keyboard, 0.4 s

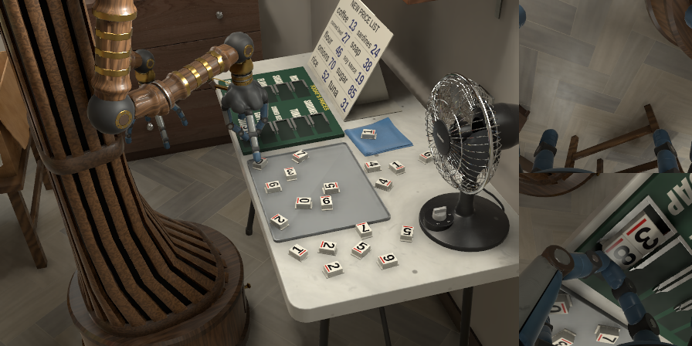R -112 997 1575, 0 100 0, 98 0 21, 0, tips 0 -7 176, 120 0 176, 0 7 175, -128 0 172. L -478 1207 1982, 0 100 0, 44 0 -90, 195, tips 0 110 179, 110 0 179, 0 -110 179, -110 0 179. Base. Camera 1774, -5 58 81, 100 8 0

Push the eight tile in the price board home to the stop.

R> a1 w7 z5 thumb 0 -14 8 index 20 0 -14 middle 0 18 12 ring -12 0 -9
